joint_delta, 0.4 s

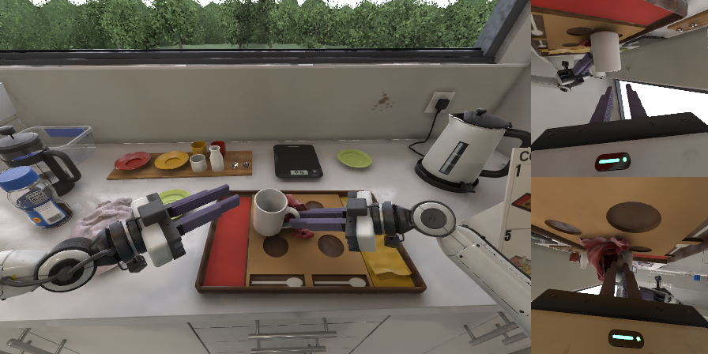R joints 16 45 -21 112 93 -52 134, 478 -97 72, 35 85 -39, -92 38 0, 14. L joints 86 65 -114 127 -77 -20 -30, 474 57 162, 57 -82 -7, 82 57 0, 30. Torso joints 338. Base. Head -3 39. Camera 156 -5 469, 78 -4 -63, -5 -100 0

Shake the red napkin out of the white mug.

R521499499502501493519486 L498499501498496500504500 B500500500
